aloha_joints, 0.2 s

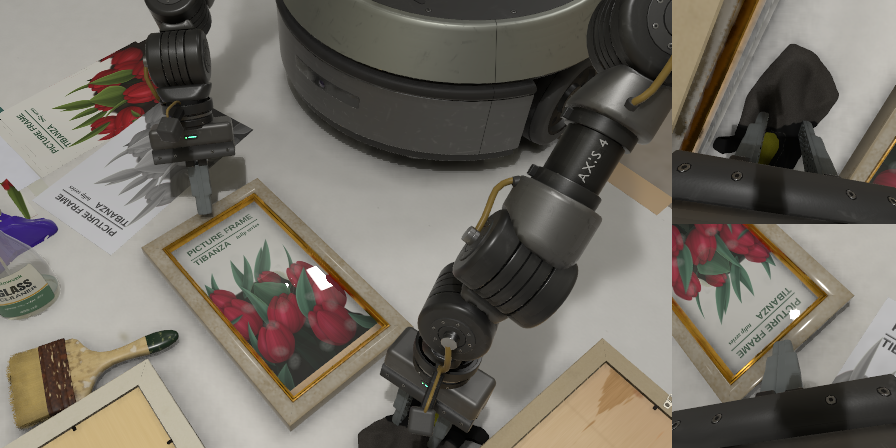R joints 21 -4 -27 47 -25 -37 -8, 518 1 35, 29 42 -86, 83 -56 0, 0. L joints 36 30 -58 35 -38 -21 79, 530 431 17, 21 4 -98, 17 -99 0, 37. Torso joints 217. Camera 798 575 770, -42 -45 -79, -72 69 0
[0.628, 0.517, -1.013, 0.616, -0.655, -0.363, 1.381, 0.34, 0.360, -0.067, -0.469, 0.820, -0.435, -0.639, -0.135, 0.00, 0.217]

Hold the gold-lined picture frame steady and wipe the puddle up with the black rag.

[0.637, 0.502, -1.016, 0.581, -0.661, -0.353, 1.371, 0.25, 0.366, -0.071, -0.470, 0.796, -0.428, -0.627, -0.141, 0.00, 0.217]
